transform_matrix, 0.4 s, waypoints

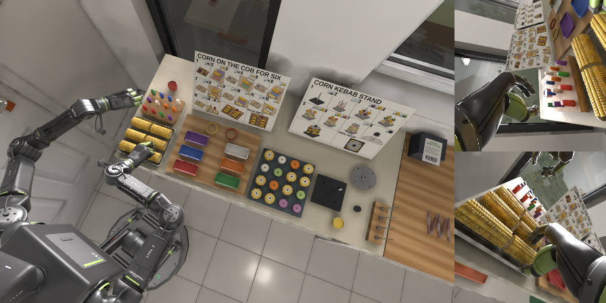R 478 132 49, 26 -15 -95, 94 25 21, 53, tips 15 13 125, 23 81 125, 6 81 125, -10 40 66, -22 39 60. L 641 301 158, 63 22 -74, -55 80 -23, 26, tips 15 -26 124, 24 -67 125, 6 -68 125, -10 -40 66, -22 -39 60. Base. Camera 454 -337 1159, 21 15 -96, 57 -82 0
right matrix: -0.210 0.944 0.255 0.478 0.955 0.254 -0.153 0.132 -0.209 0.212 -0.955 0.049; gripper: 0.053; thumb: 0.015 0.013 0.125; index: 0.023 0.081 0.125; middle: 0.006 0.081 0.125; ring: -0.010 0.040 0.066; little: -0.022 0.039 0.060
left matrix: -0.543 -0.554 0.631 0.641 -0.559 0.799 0.221 0.301 -0.627 -0.233 -0.744 0.158; gripper: 0.026; thumb: 0.015 -0.026 0.124; index: 0.024 -0.067 0.125; middle: 0.006 -0.068 0.125; ring: -0.010 -0.040 0.066; little: -0.022 -0.039 0.060
base: 0.000 0.000 0.000

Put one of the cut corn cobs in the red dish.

right matrix: -0.215 0.942 0.258 0.478 0.955 0.259 -0.147 0.131 -0.205 0.215 -0.955 0.031; gripper: 0.043; thumb: 0.015 0.019 0.124; index: 0.023 0.076 0.125; middle: 0.006 0.076 0.125; ring: -0.010 0.041 0.066; little: -0.020 0.039 0.060
left matrix: -0.543 -0.554 0.631 0.641 -0.559 0.799 0.220 0.301 -0.626 -0.233 -0.744 0.158; index: 0.024 -0.067 0.126; little: -0.021 -0.039 0.060
